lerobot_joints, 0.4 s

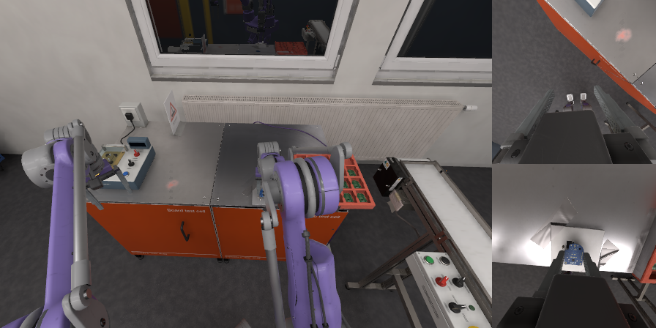R joints 36 28 126 5 82 8, 367 -483 40, 0 0 -100, -70 -71 0, 37. L joints -17 41 75 -3 81 17, 587 -10 227, 0 0 -100, 0 -100 0, 80. Torso joints 255. Camera 18 -54 791, 51 -47 -73, -68 -73 0
{"right_j1.pos": 36.3, "right_j2.pos": 27.5, "right_j3.pos": 125.6, "right_j4.pos": 5.3, "right_j5.pos": 82.5, "right_j6.pos": 8.1, "right_grip.pos": 46, "left_j1.pos": -17.2, "left_j2.pos": 40.9, "left_j3.pos": 75.3, "left_j4.pos": -2.7, "left_j5.pos": 81.2, "left_j6.pos": 17.4, "left_grip.pos": 100, "t1.pos": 255.0}

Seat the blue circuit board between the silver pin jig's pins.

{"right_j1.pos": 36.2, "right_j2.pos": 28.7, "right_j3.pos": 127.2, "right_j4.pos": 5.3, "right_j5.pos": 82.4, "right_j6.pos": 8.3, "right_grip.pos": 34, "left_j1.pos": -17.2, "left_j2.pos": 40.8, "left_j3.pos": 75.3, "left_j4.pos": -2.7, "left_j5.pos": 81.2, "left_j6.pos": 17.4, "left_grip.pos": 100, "t1.pos": 255.0}
